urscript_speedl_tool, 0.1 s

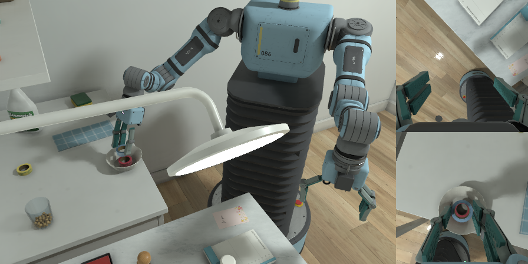R -245 680 859, -25 94 -23, -67 0 74, 43. L 313 606 534, 0 100 0, -94 0 33, 120. Camera 1507, 0 59 81, 100 0 0

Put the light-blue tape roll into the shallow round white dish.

speedl(in_tool([-0.032, 0.009, 0.076, 0.00, 0.00, 0.00]), a=5) # right
rq_move(183) # right
speedl(in_tool([0.000, 0.000, 0.000, 0.00, 0.00, 0.00]), a=5) # left
rq_move(0) # left
